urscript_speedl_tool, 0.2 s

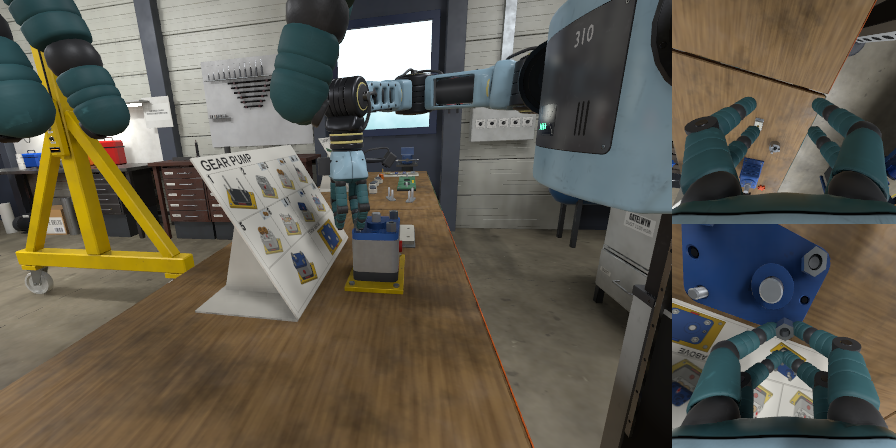R 17 166 599, 0 100 1, 18 1 -98, 11, tips 18 -13 130, 19 15 130, -19 4 130, -19 -7 130. L -47 -16 110, 0 100 0, 100 0 7, 57, tips 18 37 131, 19 -36 131, -19 -37 131, -19 37 131. Base. Camera 294, -1 27 96, 100 5 0

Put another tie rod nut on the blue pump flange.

speedl(in_tool([0.000, 0.000, 0.000, 0.00, 0.00, 0.10]), a=5) # right
rq_move(255) # right
set_thumb([0.000, 0.000, 0.000]) # right
set_index([0.000, 0.000, 0.000]) # right
set_middle([0.000, 0.000, 0.000]) # right
set_ring([0.000, 0.000, 0.000]) # right
speedl(in_tool([0.000, 0.002, -0.001, 0.00, 0.00, 0.00]), a=5) # left
rq_move(122) # left
set_thumb([0.000, 0.000, 0.000]) # left
set_index([0.000, 0.000, 0.000]) # left
set_middle([0.000, 0.000, 0.000]) # left
set_ring([0.000, 0.000, 0.000]) # left
set_base([0.000, 0.000, 0.00])
